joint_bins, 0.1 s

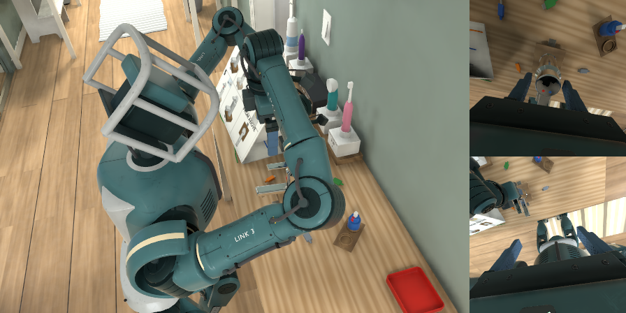R joints 120 8 -64 92 -55 115 -81, 288 10 441, 0 0 -100, 0 -100 0, 110. L joints -53 146 52 117 112 -64 70, 394 144 168, 0 0 -100, 6 -100 0, 61. Torso joints 432. Base. Camera 163 -657 1062, 5 70 -71, 98 -16 -9

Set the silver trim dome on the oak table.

128 128 128 128 128 128 128 255 128 128 128 128 128 128 128 50 128 128 128 128
